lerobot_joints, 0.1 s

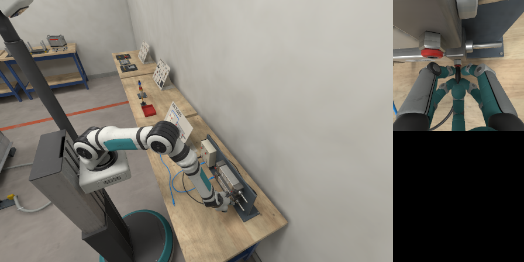R joints 39 66 90 83 27 31, 611 -298 80, 52 15 -84, -69 -50 -52, 20, tips 0 -22 146, 21 -7 147, 3 10 142, 12 -17 93, -12 0 143. Torso joints 920. Base. Camera 224 -696 1090, 33 68 -65, 90 -43 1
{"j1.pos": 38.7, "j2.pos": 66.1, "j3.pos": 90.1, "j4.pos": 83.3, "j5.pos": 26.6, "j6.pos": 30.8, "grip.pos": 12, "thumb_x.pos": 0.0, "thumb_y.pos": -22.2, "thumb_z.pos": 146.2, "index_x.pos": 20.8, "index_y.pos": -6.6, "index_z.pos": 146.6, "middle_x.pos": 3.0, "middle_y.pos": 9.8, "middle_z.pos": 141.9, "ring_x.pos": 12.4, "ring_y.pos": -16.9, "ring_z.pos": 92.9, "little_x.pos": -12.4, "little_y.pos": -0.3, "little_z.pos": 142.6, "t1.pos": 920.0, "forward.pos": 0.0, "left.pos": 0.0, "turn_left.pos": 0.0}

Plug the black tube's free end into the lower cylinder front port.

{"j1.pos": 38.1, "j2.pos": 66.5, "j3.pos": 88.8, "j4.pos": 82.8, "j5.pos": 26.6, "j6.pos": 32.0, "grip.pos": 11, "thumb_x.pos": 0.0, "thumb_y.pos": -22.3, "thumb_z.pos": 146.2, "index_x.pos": 20.9, "index_y.pos": -6.5, "index_z.pos": 146.5, "middle_x.pos": -4.7, "middle_y.pos": -4.8, "middle_z.pos": 131.0, "ring_x.pos": 12.1, "ring_y.pos": -16.6, "ring_z.pos": 93.0, "little_x.pos": 5.4, "little_y.pos": 2.0, "little_z.pos": 131.8, "t1.pos": 920.0, "forward.pos": 0.3, "left.pos": 0.0, "turn_left.pos": 0.0}
